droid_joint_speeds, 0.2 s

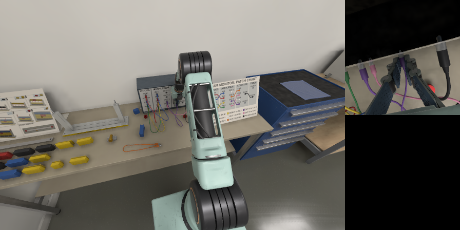R joints 6 53 -4 77 10 33 -15, 705 -95 71, 30 0 -95, -2 -100 0, 11. Torso joints 418. Base. Head -14 46. Camera -1 115 706, 67 -17 -72, -25 -97 0

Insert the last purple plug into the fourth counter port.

[-0.01, 0.01, -0.01, -0.01, 0.00, 0.02, 0.01, 1.00, 0.000, 0.000, 0.000, 0.00, 0.00, 0.00]
